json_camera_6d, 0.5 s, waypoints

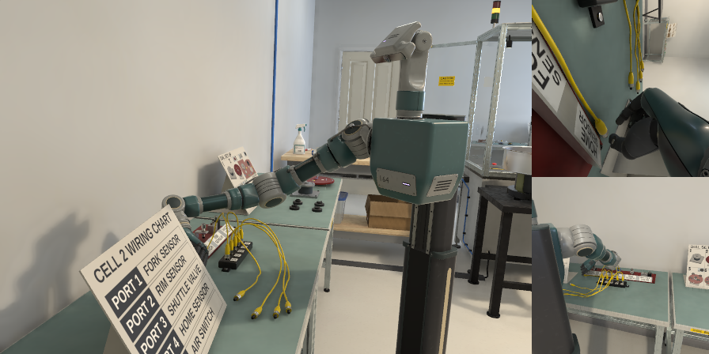R -217 280 1189, -19 81 -55, 98 13 -16, 8, tips 16 30 124, 15 63 126, 6 44 74, -10 40 66, -21 39 59. Base. Camera 535, 3 -98 -18
{"arm": {"position": [-0.217, 0.280, 1.189], "rotation": [0.057, 0.570, 0.820, 0.979, 0.128, -0.157], "gripper": 0.008, "thumb": [0.016, 0.030, 0.124], "index": [0.015, 0.063, 0.126], "middle": [0.006, 0.044, 0.074], "ring": [-0.010, 0.040, 0.066], "little": [-0.021, 0.039, 0.059]}, "base": [0.000, 0.000, 0.000]}

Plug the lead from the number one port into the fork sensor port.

{"arm": {"position": [-0.222, 0.287, 1.200], "rotation": [0.060, 0.570, 0.820, 0.979, 0.128, -0.161], "gripper": 0.008, "thumb": [0.016, 0.030, 0.124], "index": [0.015, 0.063, 0.126], "middle": [0.006, 0.044, 0.075], "ring": [-0.010, 0.040, 0.065], "little": [-0.021, 0.039, 0.060]}, "base": [0.000, 0.000, 0.000]}
